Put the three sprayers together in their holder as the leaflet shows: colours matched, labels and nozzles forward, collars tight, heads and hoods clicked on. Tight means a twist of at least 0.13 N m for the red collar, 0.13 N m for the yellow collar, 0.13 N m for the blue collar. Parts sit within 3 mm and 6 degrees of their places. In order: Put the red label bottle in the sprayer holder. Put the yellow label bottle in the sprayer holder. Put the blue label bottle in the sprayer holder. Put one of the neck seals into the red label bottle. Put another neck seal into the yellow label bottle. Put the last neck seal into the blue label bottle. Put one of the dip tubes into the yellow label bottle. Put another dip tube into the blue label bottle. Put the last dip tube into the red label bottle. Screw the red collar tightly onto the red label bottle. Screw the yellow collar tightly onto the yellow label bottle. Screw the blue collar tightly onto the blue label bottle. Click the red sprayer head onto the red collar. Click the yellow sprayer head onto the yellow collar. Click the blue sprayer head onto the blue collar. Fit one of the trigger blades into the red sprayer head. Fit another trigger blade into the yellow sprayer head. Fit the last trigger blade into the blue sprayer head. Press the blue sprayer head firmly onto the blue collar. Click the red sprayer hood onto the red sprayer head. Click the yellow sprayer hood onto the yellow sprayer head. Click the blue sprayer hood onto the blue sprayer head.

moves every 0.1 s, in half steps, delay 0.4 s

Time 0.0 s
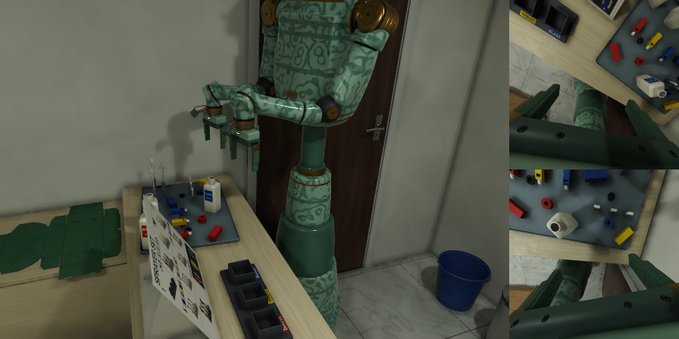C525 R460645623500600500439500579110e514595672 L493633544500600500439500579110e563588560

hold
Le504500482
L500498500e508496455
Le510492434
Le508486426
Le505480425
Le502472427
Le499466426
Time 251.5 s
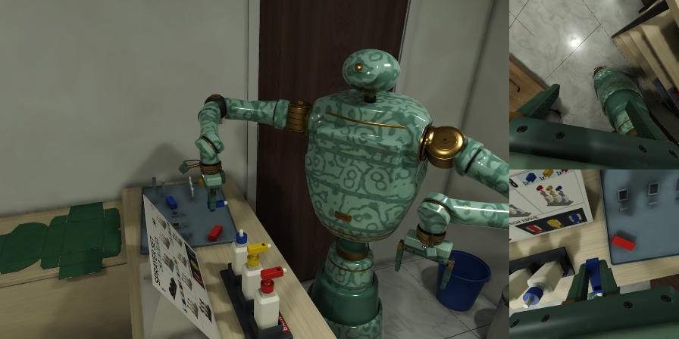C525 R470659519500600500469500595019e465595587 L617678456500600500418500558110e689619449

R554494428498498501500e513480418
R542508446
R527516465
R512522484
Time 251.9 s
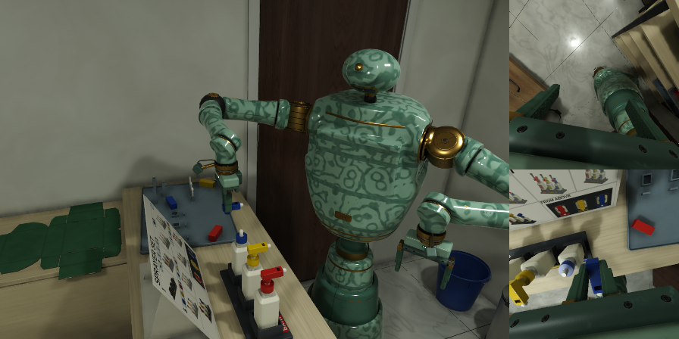C525 R484652501500600501468499595019e465589568 L617678456500600500418500558110e689619449

R502522495
hold
R499504503
hold
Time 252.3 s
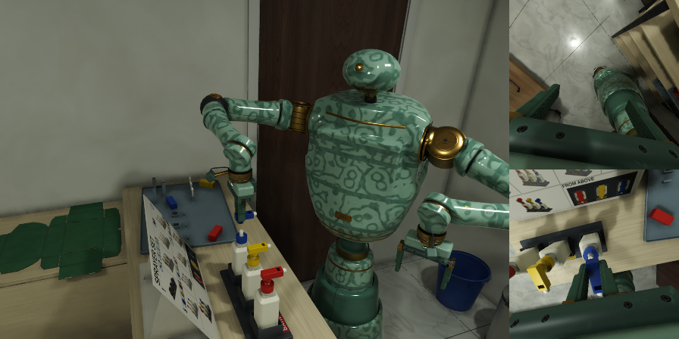C525 R492655491500600501467499594019e468589557 L617678456500600500418500558110e689619449

hold
R500500500
hold
R502502499
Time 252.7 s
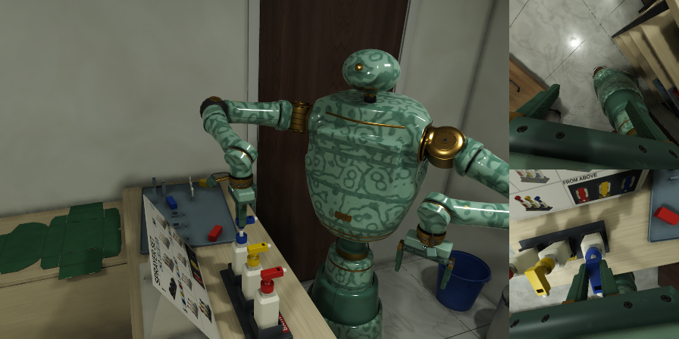C525 R492657491500600500467500594019e467590557 L617678456500600500418500558110e689619449

R502508499
R502512499500498500500
R502512499
R502510499
R500510500
hold
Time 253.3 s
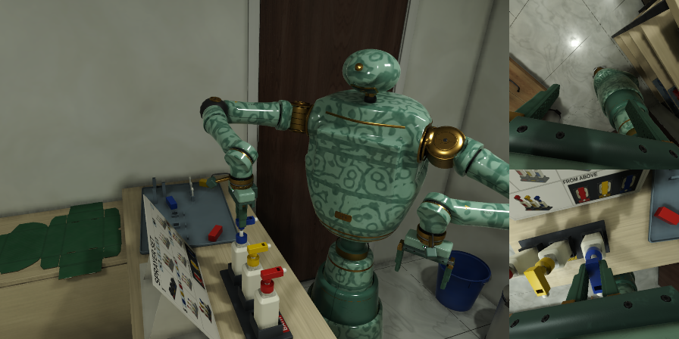C525 R492658490500600500467500594019e467591557 L617678456500600500418500558110e689619449

R501502502
hold
hold
hold
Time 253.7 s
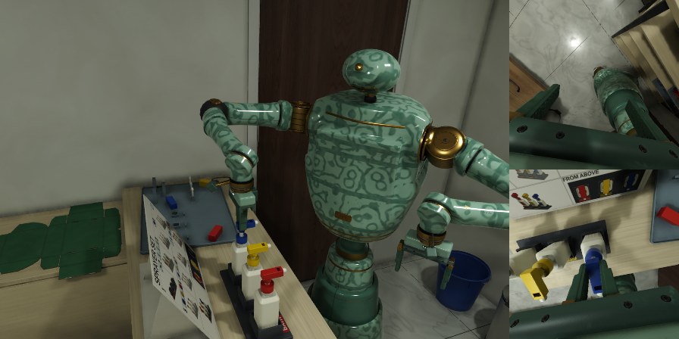C525 R492660490500600500466500594019e467592556 L617678456500600500418500558110e689619449

R500506500
R500512500
R500514500
R500510500
R500510500
R500508500
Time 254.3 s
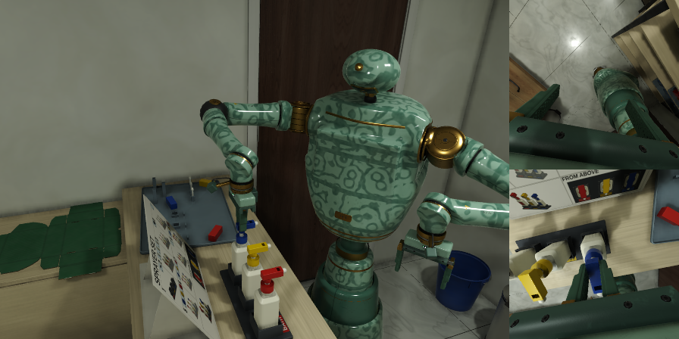C525 R492662490500600500466500594019e467593556 L617678456500600500418500558110e689619449

R501502502
R501494502
R501488502
R500484500
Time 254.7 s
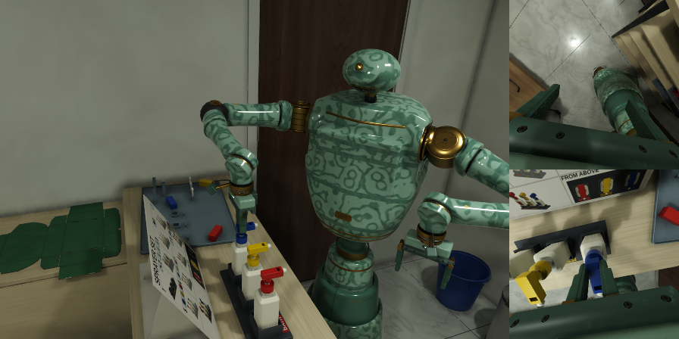C525 R492662490500600500466500594019e467593556 L617678456500600500418500558110e689619449

R500488500
hold
hold
hold
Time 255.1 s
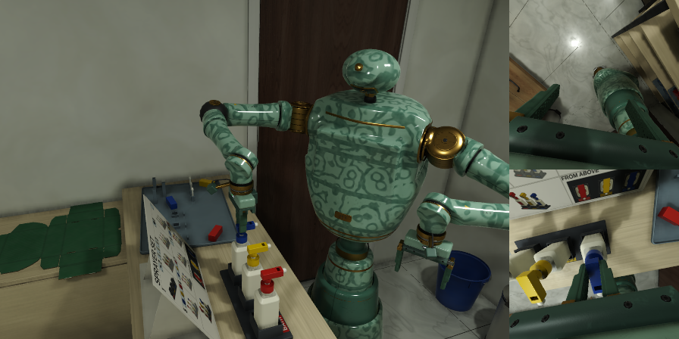C525 R492661490500600500466500594019e467592556 L617678456500600500418500558110e689619449

hold
hold
R501500502
hold
hold
R501498502
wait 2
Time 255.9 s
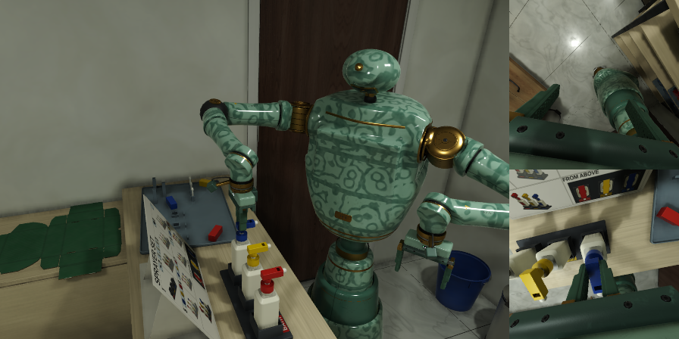C525 R492660490500600500466500594019e467592556 L617678456500600500418500558110e689619449

R500504500
R498508501
R501510502
R501508502500500500518
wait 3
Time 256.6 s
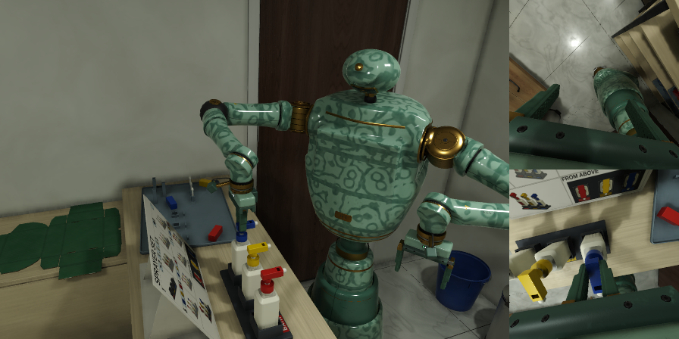C525 R492661490500600500466500594019e467592556 L617678456500600500418500558110e689619449

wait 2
R501480502
R498460505
R492450518
R486456537500502500500
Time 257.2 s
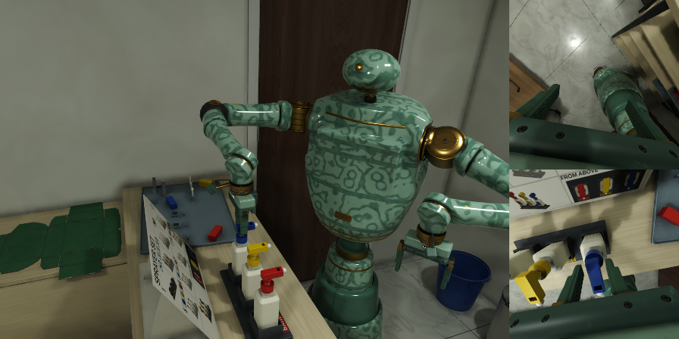C525 R492662490500600500466500594037e467593556 L617678456500600500418500558110e689619449

R474484562
R462512582
R455526594500502500500
R452526601
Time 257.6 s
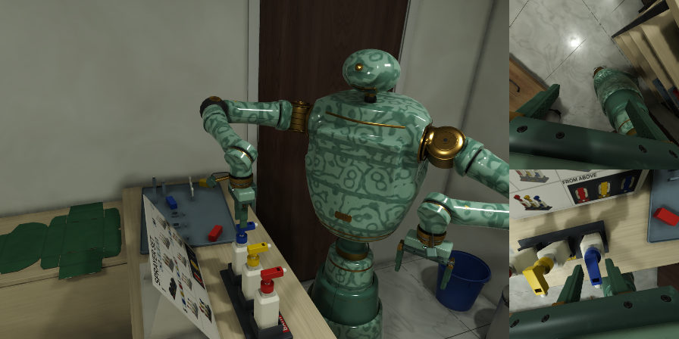C525 R491654493500600500466500594037e467588561 L617678456500600500418500558110e689619449

R454524601502502499500
R457526602502502499500
R454526601502502499500
R452528605502504499500
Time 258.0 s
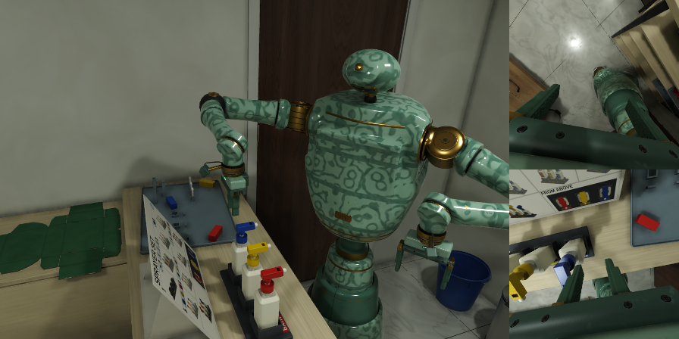C525 R483656510500600499468501595037e465593583 L617678456500600500418500558110e689619449

R452530605
R454530604501502502500
R454530601501502502500
R454530604
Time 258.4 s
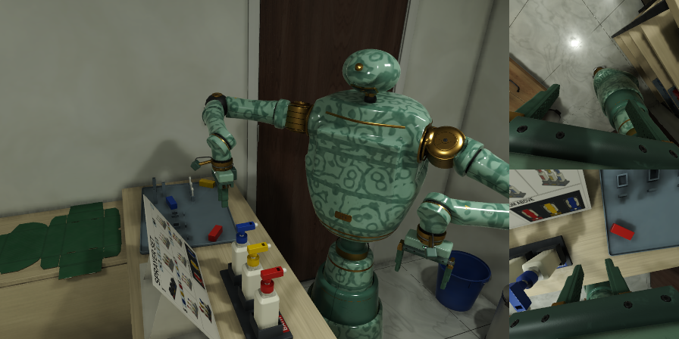C525 R473662531501600499469501595037e469599606 L617678456500600500418500558110e689619449

R450530606503502501500e558520571
R448530607501504502500e558524562
R451528603
R454526604
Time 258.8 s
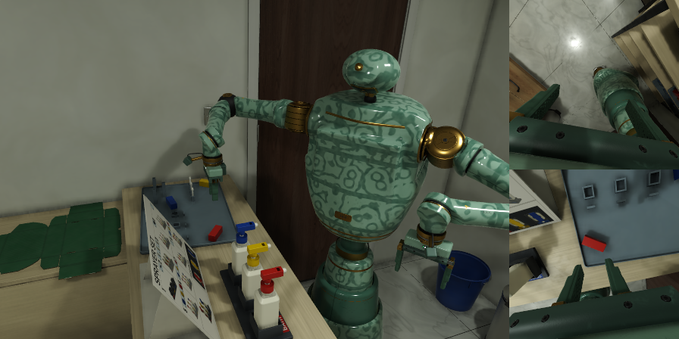C525 R463668553501600499471501596037e480603625 L617678456500600500418500558110e689619449

R455528606502502499500
R454528604e536518526
R452528605501504502500e531520520
R453524602e526520515
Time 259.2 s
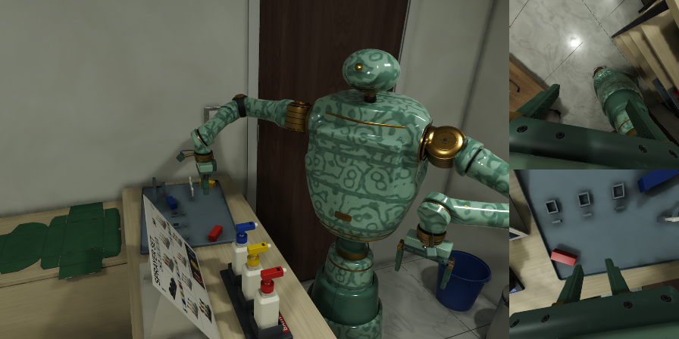C525 R453675575500600499472501596037e492607637 L617678456500600500418500558110e689618449

R455522599501502502500e519514510
R460524587e505514502
R469528562501502502500
R480532540
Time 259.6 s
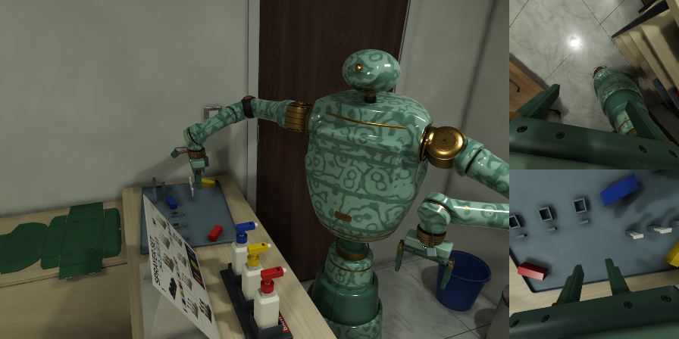C525 R443681598501600499474501597037e499611642 L617678456500600500418500558110e689618449

R490530519
R497524506
R500512500
hold
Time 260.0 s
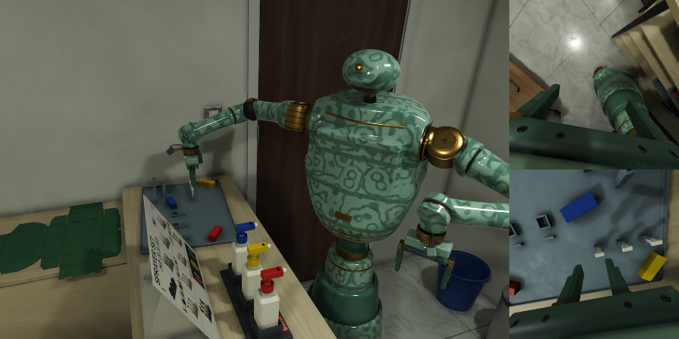C525 R435687615501600499475501597037e499613642 L617678456500600500418500558110e689619449

hold
hold
hold
hold
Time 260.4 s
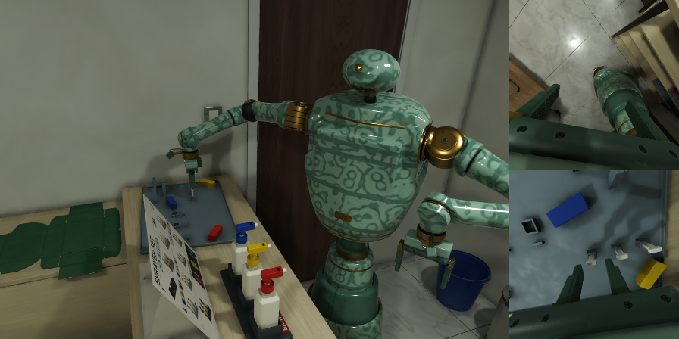C525 R435691615500600500475500597037e499614641 L617678456500600500418500558110e689619449

R499500498
hold
R501500497
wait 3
R502512499
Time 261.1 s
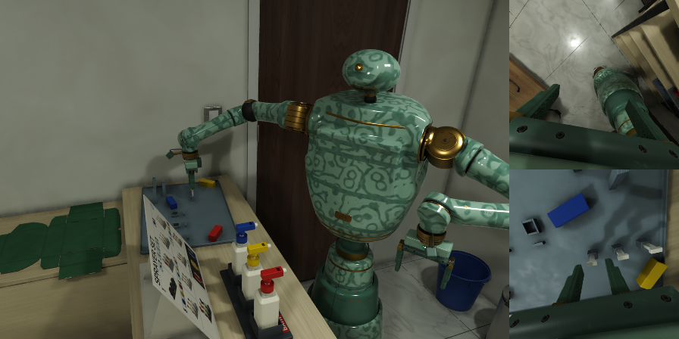C525 R435691615500600500475500597037e499614641 L617678456500600500418500558110e689619449

R503524496
R503524496500498500500e498510496
R501516497
hold
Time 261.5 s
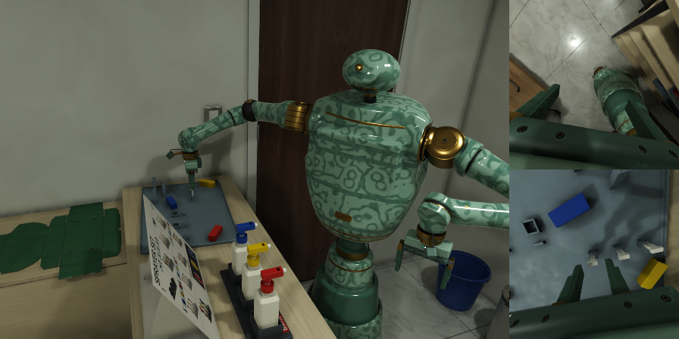C525 R435692615500600500475500597037e499614641 L617678456500600500418500558110e689619449

hold
hold
R500500500500500500463
hold
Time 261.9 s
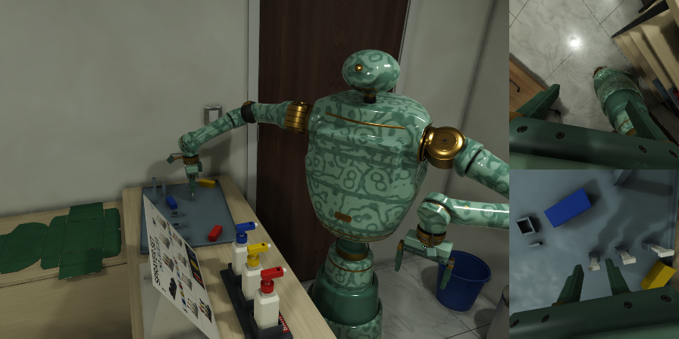C525 R435695614500600500475500597037e498615640 L617678456500600500418500558110e689619449

hold
hold
R502492499
R502478499
R500466500
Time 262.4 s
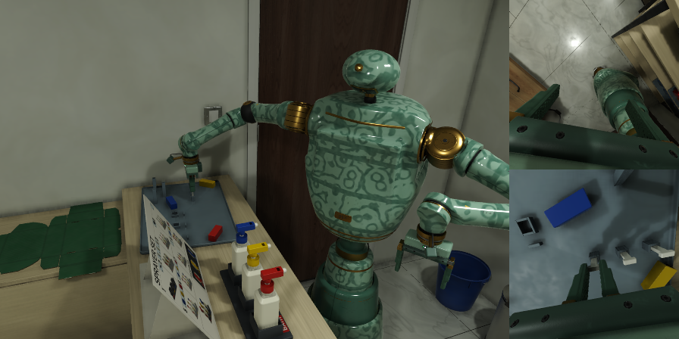C525 R435696614500600500475500597018e498615640 L617678456500600500418500558110e689619449

R500458500
R500462500
R499474498e504498503
R500486500
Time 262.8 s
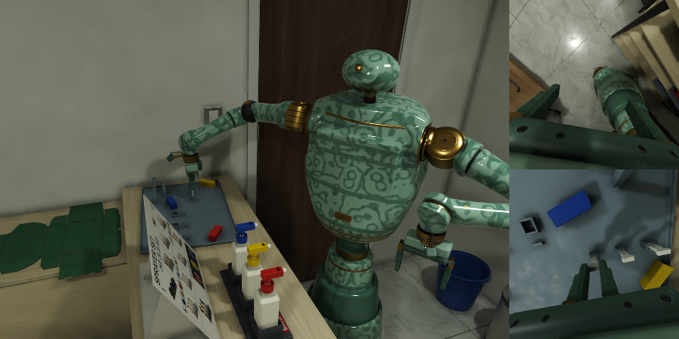C525 R435692614500600500475500597018e499614641 L617678456500600500418500558110e689619449

R500494500
hold
hold
R508492485
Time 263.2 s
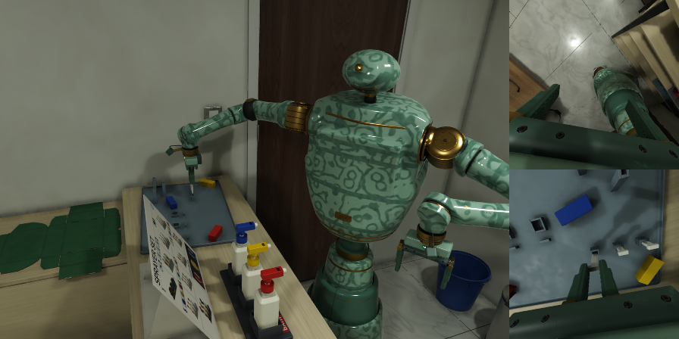C525 R435686614500600500475500597018e500613642 L617678456500600500418500558110e689619449

R515484465
R527474440
R536468419e491488496
R541464408499498498500e484488491
R541462403e476486485
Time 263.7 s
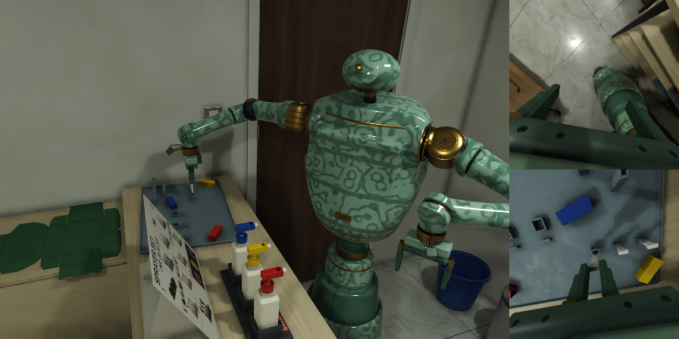C525 R436684612500600500475500597018e500612642 L617678456500600500418500558110e689619449

R545458401499498498500e473484483
R546456403e468484478
R547456402e462486471
R547456405501498497500e456488464
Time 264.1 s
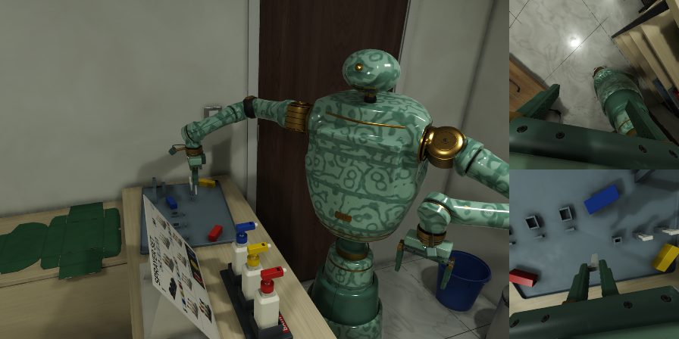C525 R443678595500600500474500597018e497609641 L617678456500600500418500558110e689619449

R544458404
R545460401500498500500
R546462403
R550460403499498498500
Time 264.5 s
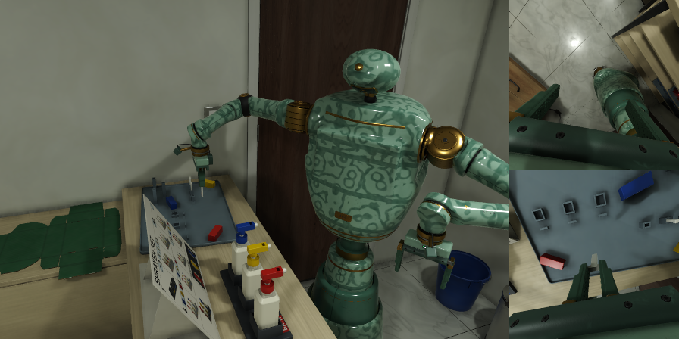C525 R453669575500600500473500596018e489606635 L617678456500600500418500558110e689619449

R548458404499498498500
R547458400
R546458399
R547458400497498499500
